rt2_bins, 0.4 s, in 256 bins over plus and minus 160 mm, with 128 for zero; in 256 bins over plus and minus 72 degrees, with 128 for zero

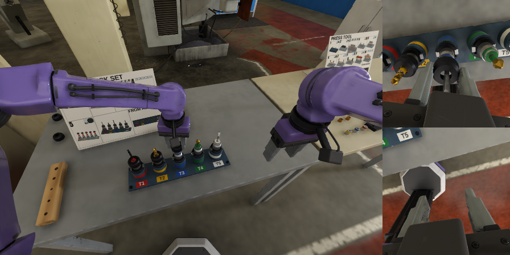R 356 -247 1104, 1 0 -100, 19 -98 0, 59. L 449 53 1015, 0 0 -100, -6 -100 0, 40. Base. Head 0 49. Camera 129 0 1471, 66 0 -75, 0 -100 0

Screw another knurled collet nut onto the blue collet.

0 128 128 128 128 128 128 94 128 128 120 128 128 128 174 128 128 128 128 128
